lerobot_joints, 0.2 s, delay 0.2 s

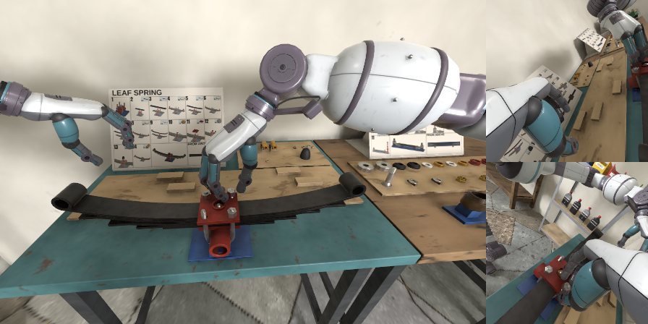R joints 136 43 -86 112 123 -67 -41, 598 -4 126, 1 0 -100, -31 95 0, 22, tips 21 37 154, 34 79 154, 9 79 154. L joints -22 106 70 110 116 -46 -20, 718 297 170, 17 -20 -97, -63 73 -26, 57, tips 21 -19 153, 30 -97 155, 6 -96 155. Torso joints 268. Base. Head -4 31. Camera 271 -7 390, 85 -6 -52, -7 -100 0
{"right_j1.pos": 136.5, "right_j2.pos": 42.5, "right_j3.pos": -86.5, "right_j4.pos": 112.2, "right_j5.pos": 123.3, "right_j6.pos": -67.1, "right_j7.pos": -40.8, "right_grip.pos": 19, "right_thumb_x.pos": 21.5, "right_thumb_y.pos": 36.7, "right_thumb_z.pos": 153.5, "right_index_x.pos": 33.7, "right_index_y.pos": 79.2, "right_index_z.pos": 154.4, "right_middle_x.pos": 8.7, "right_middle_y.pos": 79.2, "right_middle_z.pos": 154.3, "left_j1.pos": -22.1, "left_j2.pos": 105.6, "left_j3.pos": 69.7, "left_j4.pos": 110.4, "left_j5.pos": 116.5, "left_j6.pos": -46.2, "left_j7.pos": -19.7, "left_grip.pos": 48, "left_thumb_x.pos": 21.3, "left_thumb_y.pos": -19.0, "left_thumb_z.pos": 152.9, "left_index_x.pos": 29.9, "left_index_y.pos": -96.7, "left_index_z.pos": 154.8, "left_middle_x.pos": 5.8, "left_middle_y.pos": -96.1, "left_middle_z.pos": 154.7, "t1.pos": 268.1, "forward.pos": 0.0, "left.pos": 0.0, "turn_left.pos": 0.0, "pan.pos": -4.0, "tilt.pos": 31.0}

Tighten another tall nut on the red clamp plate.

{"right_j1.pos": 131.7, "right_j2.pos": 30.3, "right_j3.pos": -82.2, "right_j4.pos": 99.3, "right_j5.pos": 133.3, "right_j6.pos": -96.1, "right_j7.pos": -82.1, "right_grip.pos": 19, "right_thumb_x.pos": 21.2, "right_thumb_y.pos": 36.0, "right_thumb_z.pos": 152.8, "right_index_x.pos": 33.7, "right_index_y.pos": 79.4, "right_index_z.pos": 155.1, "right_middle_x.pos": 8.7, "right_middle_y.pos": 79.8, "right_middle_z.pos": 154.5, "left_j1.pos": -22.4, "left_j2.pos": 105.5, "left_j3.pos": 69.6, "left_j4.pos": 110.4, "left_j5.pos": 116.6, "left_j6.pos": -45.9, "left_j7.pos": -20.0, "left_grip.pos": 48, "left_thumb_x.pos": 21.3, "left_thumb_y.pos": -19.3, "left_thumb_z.pos": 152.8, "left_index_x.pos": 29.8, "left_index_y.pos": -96.6, "left_index_z.pos": 154.8, "left_middle_x.pos": 5.8, "left_middle_y.pos": -96.0, "left_middle_z.pos": 154.7, "t1.pos": 270.6, "forward.pos": -0.1, "left.pos": -0.1, "turn_left.pos": 0.0, "pan.pos": -4.0, "tilt.pos": 31.0}
